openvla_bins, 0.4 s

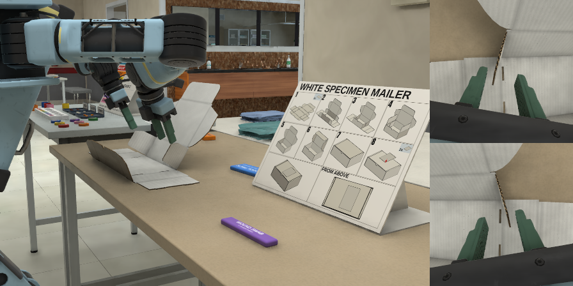R -136 -18 1388, 24 83 50, 67 23 -70, 40. L -271 -59 1626, 42 89 17, 26 6 -96, 40. Base. Camera 331, 0 -98 -17

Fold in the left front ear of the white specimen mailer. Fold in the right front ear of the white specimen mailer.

128 128 128 128 128 128 93 127 127 127 128 128 128 93 128 128 128
